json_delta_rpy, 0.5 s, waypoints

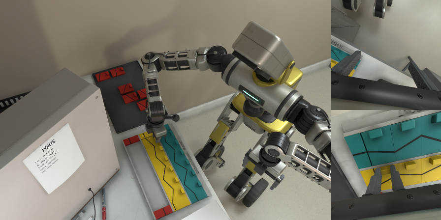R 402 -232 31, 2 0 -100, 33 94 0, 21. L 309 209 197, 0 0 -100, 0 100 0, 110. Base. Camera 872 308 1176, -42 -44 -80, -72 69 1

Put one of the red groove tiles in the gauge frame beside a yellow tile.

{"right": {"position": {"x": -0.6, "y": -0.8, "z": -1.0}, "rotation": {"roll": 0.2, "pitch": 0.2, "yaw": 0.0}, "grip": 0.34}, "left": {"position": {"x": 0.0, "y": -0.1, "z": 0.0}}, "base": {"forward": 0.0, "left": -0.1, "turn_left": 0.0}}
